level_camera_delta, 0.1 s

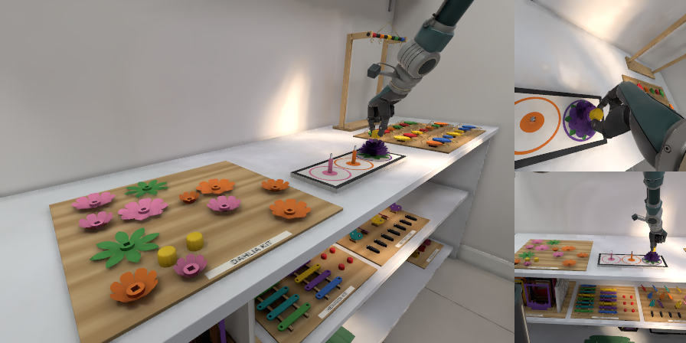R 358 168 794, 2 100 -2, -17 2 98, 11, tips 15 29 124, 15 64 125, 7 45 63, -10 43 56, -22 42 51. Base. Camera 261, -1 35 94, 100 2 0

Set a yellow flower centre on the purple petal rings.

R499503501499500500489t502508498i501492498m500500500r500500500l501500500 B500500500
